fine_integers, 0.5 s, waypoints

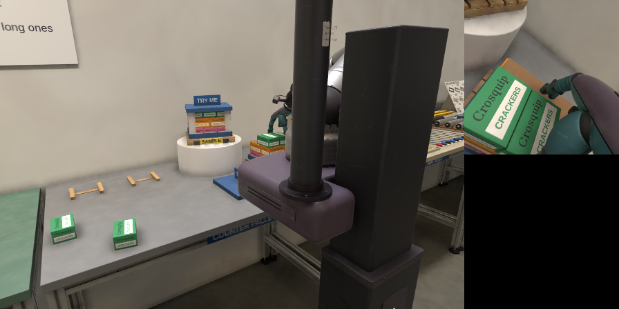R 607 -341 974, 1 0 -100, 100 -1 1, 96, tips 15 -12 123, 24 104 125, 6 107 126, -10 42 64, -22 39 58. Base. Camera -393 491 1275, 83 -48 -29, -51 -86 -3
60679,-34093,97433,22327,22078,107,9600,1471,-1239,12278,2397,10443,12477,603,10665,12570,-995,4163,6430,-2155,3914,5834,0,0,0

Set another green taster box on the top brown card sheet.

60698,-34076,98660,22377,21939,-6,9600,1473,-1271,12328,2399,10565,12461,595,10707,12553,-994,4128,6484,-2153,3914,5939,1,25,2
